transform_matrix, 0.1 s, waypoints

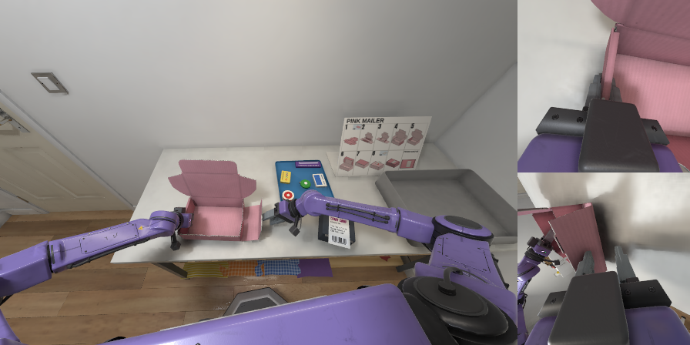R 416 -101 61, 14 70 -70, -14 -69 -71, 41. L 499 234 24, 51 -9 -86, -21 -98 -2, 14. Base. Head -9 50. Camera 124 -13 728, 63 -10 -77, -16 -99 0
right matrix: 0.979 -0.144 0.144 0.416 -0.203 -0.688 0.696 -0.101 -0.002 -0.711 -0.703 0.061; gripper: 0.041
left matrix: 0.834 -0.211 0.510 0.499 -0.191 -0.977 -0.091 0.234 0.517 -0.022 -0.856 0.024; gripper: 0.014
base: 0.000 0.000 0.000
head: -0.163 0.881

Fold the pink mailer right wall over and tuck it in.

right matrix: 0.976 -0.129 0.176 0.419 -0.216 -0.694 0.687 -0.083 0.033 -0.709 -0.705 0.073; gripper: 0.051
left matrix: 0.819 -0.216 0.532 0.500 -0.202 -0.976 -0.085 0.232 0.537 -0.038 -0.843 0.020; gripper: 0.009
base: 0.000 0.000 -0.001
